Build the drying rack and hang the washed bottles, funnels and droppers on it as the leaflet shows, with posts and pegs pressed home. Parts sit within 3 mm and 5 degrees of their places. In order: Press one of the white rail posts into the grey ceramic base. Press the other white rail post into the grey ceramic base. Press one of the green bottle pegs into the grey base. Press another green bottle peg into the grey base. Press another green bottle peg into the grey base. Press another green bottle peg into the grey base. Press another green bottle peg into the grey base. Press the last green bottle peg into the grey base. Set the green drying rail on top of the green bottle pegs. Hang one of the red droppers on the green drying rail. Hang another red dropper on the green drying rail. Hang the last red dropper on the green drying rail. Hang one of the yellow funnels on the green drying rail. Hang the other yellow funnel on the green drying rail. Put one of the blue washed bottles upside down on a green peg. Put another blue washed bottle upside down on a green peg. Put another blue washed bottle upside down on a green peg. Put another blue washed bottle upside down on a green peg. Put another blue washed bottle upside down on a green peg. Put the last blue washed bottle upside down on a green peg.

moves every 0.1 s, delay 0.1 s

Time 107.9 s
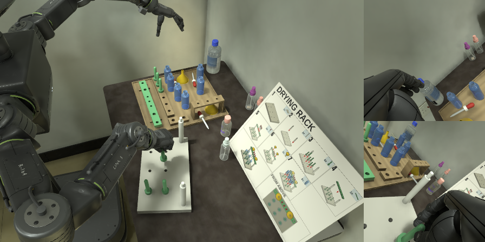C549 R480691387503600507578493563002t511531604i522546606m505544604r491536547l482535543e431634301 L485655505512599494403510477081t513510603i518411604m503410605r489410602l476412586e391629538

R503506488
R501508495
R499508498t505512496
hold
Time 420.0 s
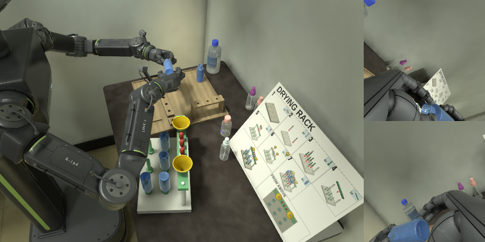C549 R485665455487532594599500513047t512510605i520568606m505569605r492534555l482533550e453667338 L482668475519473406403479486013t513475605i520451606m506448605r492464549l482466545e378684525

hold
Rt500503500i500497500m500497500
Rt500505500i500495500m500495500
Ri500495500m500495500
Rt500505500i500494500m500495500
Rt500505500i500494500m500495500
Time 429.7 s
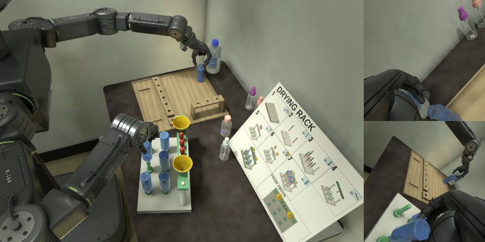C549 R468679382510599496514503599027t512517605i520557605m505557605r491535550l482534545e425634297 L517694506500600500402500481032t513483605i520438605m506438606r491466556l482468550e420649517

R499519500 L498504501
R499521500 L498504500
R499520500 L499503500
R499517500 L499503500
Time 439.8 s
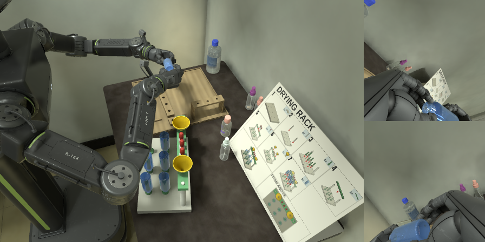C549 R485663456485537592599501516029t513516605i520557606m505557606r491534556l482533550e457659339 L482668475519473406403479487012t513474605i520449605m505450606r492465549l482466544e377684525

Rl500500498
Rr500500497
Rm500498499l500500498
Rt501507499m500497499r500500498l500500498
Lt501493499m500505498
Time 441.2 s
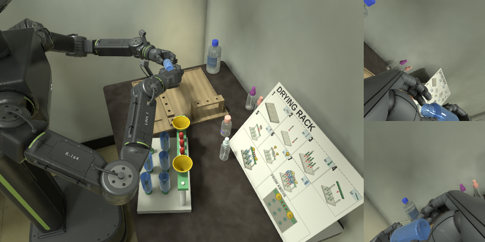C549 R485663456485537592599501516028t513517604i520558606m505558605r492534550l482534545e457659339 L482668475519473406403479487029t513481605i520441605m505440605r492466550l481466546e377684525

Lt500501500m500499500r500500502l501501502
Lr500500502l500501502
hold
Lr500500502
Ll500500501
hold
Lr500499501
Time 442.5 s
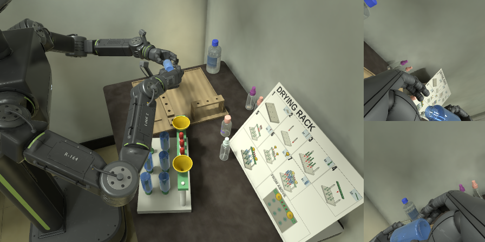C549 R485663454484537591599500517028t513517604i520558606m505558605r492534550l482534545e456659337 L482668476519473406403479487048t512491605i520430606m505430605r492466556l482467550e377684525

R495497481494492493500 L497499512t500517499i500484499m500483500
R493497481492489490500e498470480 L497497511
R491497480490487488500 L496496511t500506499i500495499
R489497479488486488500 L496495511
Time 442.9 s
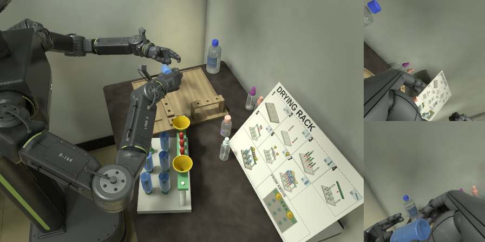C549 R484662448479545587596494526028t513517604i520558606m505558605r492534550l482534545e455653331 L481668480519473406403479486081t512509604i520412605m505411605r492466556l482467550e376684525

R489497478488485487500 L495495510
R488497477488485487500 L496495509
R488497477488485487500
R487497478488485487500
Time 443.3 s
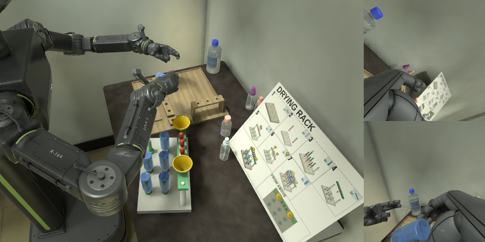C549 R480662440474560575589484543028t513517604i520558606m505558605r492534550l482534545e454640325 L480667484519473406403479486081t512511603i520412605m505411605r492466556l482467550e374683526

R488497478488485487500
R488498478488485487500e491471490 L499499500
R488498478488485487500
R488497478488485487500
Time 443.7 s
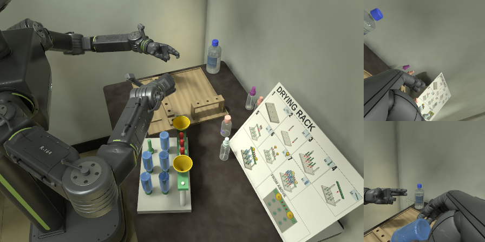C549 R476662433472574562577479560028t513517604i521558606m505558605r492534550l482534545e450630320 L480667484519473406403479487081t512511603i520412605m505411605r492466556l482467550e374683527

R488498478488485487500
R489498478487484487500
R489499479487484487500
R490500479488484487500
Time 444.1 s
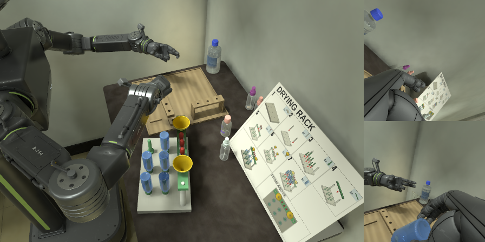C549 R473662425475585546562478575028t513517604i521558606m505558605r492534550l482534545e447626316 L480667484519473406403479487081t512511603i520412605m505411605r492466556l482467550e374682526

R491501480488485487500
R492502480488485487500
R492502479488485487500
R492502479488485487500
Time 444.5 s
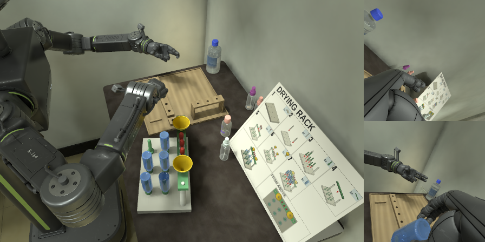C549 R470662417483594530545481587028t513517604i521558606m505558605r492534550l482534545e444625313 L480667484519473406403479487081t512511603i520412605m505411605r492466556l482467550e374682526

R492502479488485487500
R492503479487485487500
R492503480488485487500
R492503480488486488500
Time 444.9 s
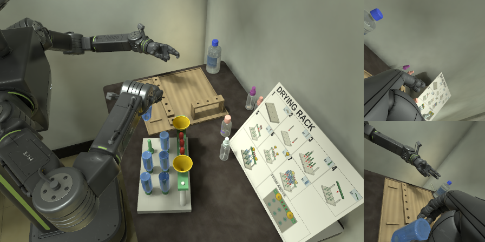C549 R468664410494599514526488596028t513517604i521558606m505558605r492534550l482534545e442625311 L480667484519473406403479487081t512511603i520412605m505411605r492466556l482467550e374682526

R492502482489487489500
R493503485490489490500
R495507489493492493500
R496512493495495495500
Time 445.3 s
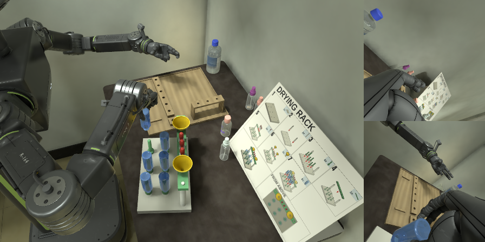C549 R467665403506600502511498599028t513518604i521558606m505558605r492534550l482534545e440624309 L480667484519473406403479487081t512511603i520412605m505411605r492466556l482467550e374682526

R498517496e499502499
R500520498499499499500e500503500
R501519499
R501515499
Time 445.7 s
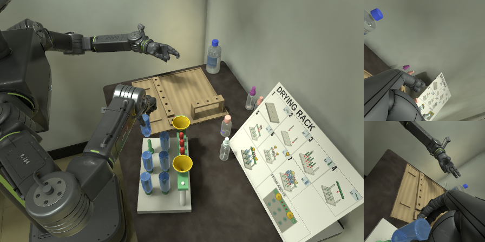C549 R466671402509600499508500600028t513518604i521558606m505558605r492534550l482534545e440625309 L480667484519473406403479486081t512511603i520412605m505411605r492466556l482467550e374683527

R500510500
hold
R499501500
hold
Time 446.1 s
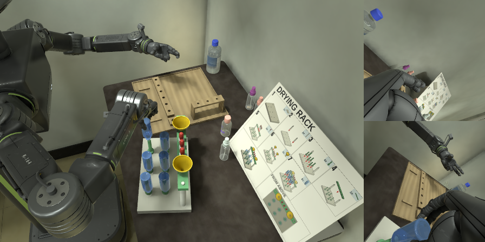C549 R467674402508600499508500600028t513518604i521558606m505558605r492534550l482534545e440626309 L480667484519473406403479487081t512511603i520412605m505411605r492466556l482467550e374683527

hold
R500501499
R501502499501500501500
R502503499502500502500
R502504500502500502500
R501506500
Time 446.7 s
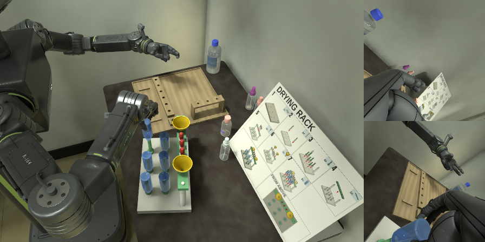C549 R467675402507600500508500600028t513518604i521558606m505558605r492534550l482534545e440627309 L480667484519473406403479487081t512511603i520412605m505411605r492466556l482467550e374683527

R499508500
R499510500
R499511500
R500512500
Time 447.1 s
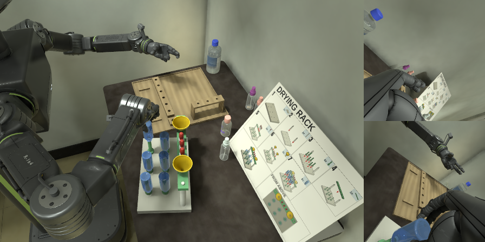C549 R468677402506600501508499600028t513518604i521558606m505558605r492534550l482534545e440628309 L480667484519473406403479487081t512510603i520412605m505411605r492466556l482467550e374683527

R500514500
R499518499
R499521499
R499521499
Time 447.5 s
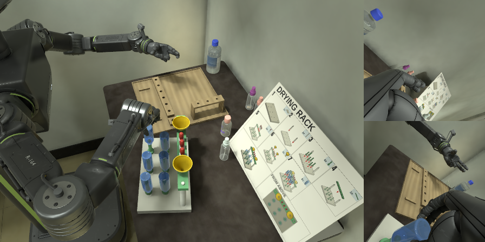C549 R468682402506600501508499600028t513518604i521558606m505558605r492534550l482534545e441630309 L480667484519473406403479487081t512511603i520412605m505411605r492466556l482467550e374683527

R499521499
R499518499
R499514500
R499510500
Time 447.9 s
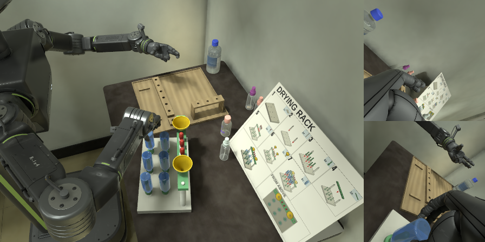C549 R468689402506600501508499600028t513518604i521558606m505558605r492534550l482534545e441633309 L480667484519473406403479487081t512511603i520412605m505411605r492466556l482467550e374683527

R499507500
R499504500
hold
hold
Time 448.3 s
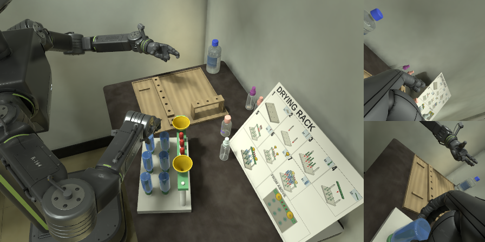C549 R468692402506600501508498600028t513517604i521558606m505558605r492534550l482534545e442634309 L480667484519473406403479487081t512511603i520412605m505411605r492466556l482467550e374683527

Rt501505499i499496499m500498499
Rt500502500i500499500m500499500
Rt500499500i500501500m500501500
Rt500499500i500502500m500502500
Rt500498500i500502500m500503500
Rt500498500i500503500m500503500
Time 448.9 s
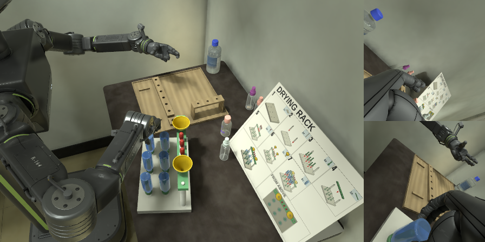C549 R468693402506600501508499600031t512516604i521559606m505559605r492534550l482534545e442634309 L480667484519473406403479487081t512511603i520412605m505411605r492466556l482467550e374683527

Rt500495500i500507500m500506500r500500501l500500501
Rt500494500i500509500m500508501r500499502l500499502
Rt500496500r500499503l501498502
Rl501499502
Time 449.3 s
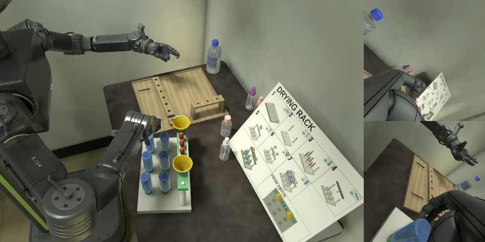C549 R468693402506600501508499600042t512511605i521566606m505565605r492534551l482534546e442634309 L480667484519473406403479487081t512511603i520412605m505411605r492466556l482467550e374683527

Rm500501500r500500502
Rr500500502l500500501
Ri499500500l500500501
Rr500500502l500500501
Rl500500501
Rl500500501
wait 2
R499495500t500495500i500505500m500506500
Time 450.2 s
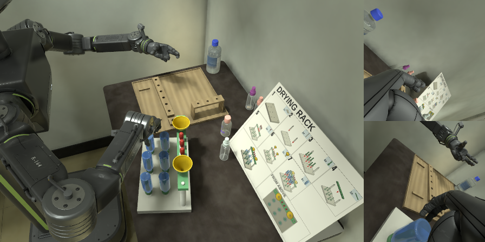C549 R468693402506600501508499600047t512509604i520569606m505568606r492533556l482532550e442634309 L480667484519473406403479487081t512511603i520412605m505411605r492466556l482467550e374683527

R499491500t500489500i500511500m500512500
R499488500t500484500i500515500m500516500e500493500
R499485499t500485498i500512499m500515499
R498480499i500508498
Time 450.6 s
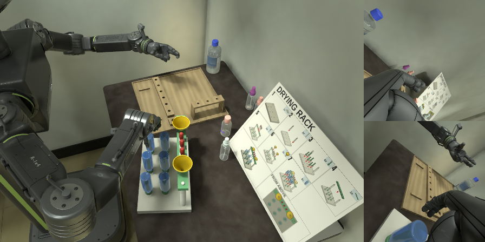C549 R468690402506600501508499600075t512495605i520584606m505583606r492533556l482532550e441633309 L480667484519473406403479487081t512511603i520412605m505411605r492466556l482467550e374683527

R497475498i500504499
R496470497t500499500
R495467495
R493468488
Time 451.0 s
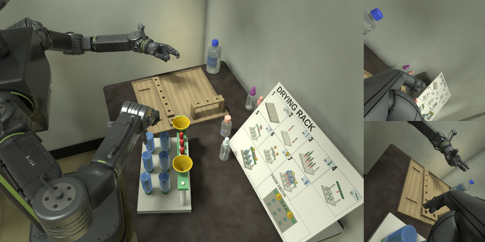C549 R467682401506600501508498600081t512490603i520589604m505589605r492533556l482532550e440630308 L480667484519473406403479487081t512511603i520412605m505411605r492466556l482467550e374682526

R492470479
R490473470
R489475463
R488475461
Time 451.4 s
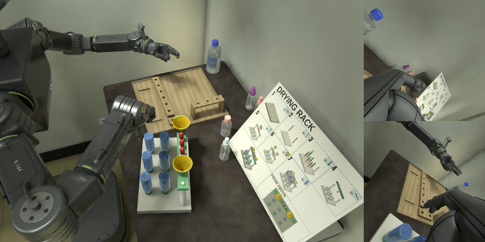C549 R465672394507600501508498600081t512490603i520589604m505589605r492533556l482532550e434629303 L480667484519473406403479487081t512511603i520412605m505411605r492466556l482467550e374682526

R487475460
R487475460
R487477460
R488479464
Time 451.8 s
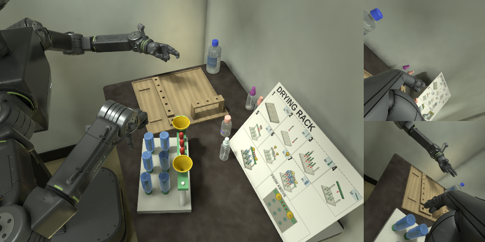C549 R461663381507600501508498600081t512490603i520589604m505589605r492533556l482532550e421631295 L480667484519473406403479487081t512511603i520412605m505411605r492466556l482467550e374682526

R489482469
R491486477
R494490484
R496494491
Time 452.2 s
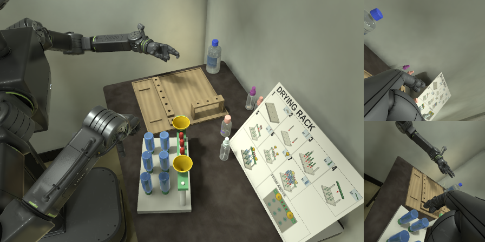C549 R457658371507600501508498600081t512490603i520589604m505589605r492533556l482532550e411633291 L480667484519473406403479487081t512511603i520412605m505411605r492466556l482467550e374682526

R498497496
hold
hold
hold
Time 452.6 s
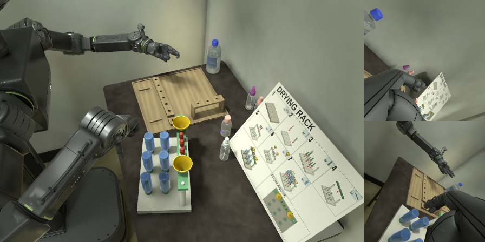C549 R457657369506600501508498600081t512490603i520589604m505589605r492533556l482532550e410633291 L480667484519473406403479487081t512511603i520412605m505411605r492466556l482467550e374682526

hold
hold
hold
hold
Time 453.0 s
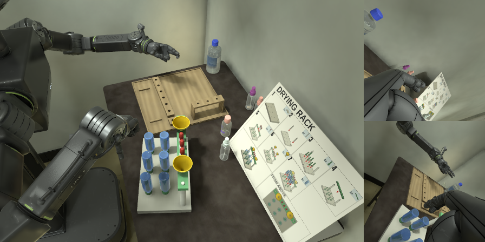C549 R457657369506600501508498600081t512490603i520589604m505589605r492533556l482532550e410633291 L480667484519473406403479487081t512511603i520412605m505411605r492466556l482467550e374682526

hold
hold
hold
hold
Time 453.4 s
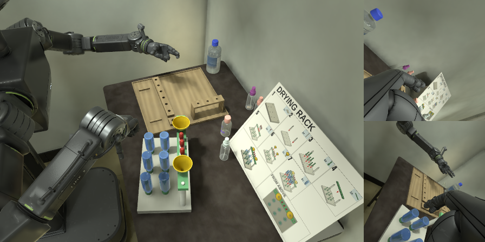C549 R457657369506600501508498600081t512490603i520589604m505589605r492533556l482532550e410633291 L480667484519473406403479487081t512511603i520412605m505411605r492466556l482467550e374682526

done
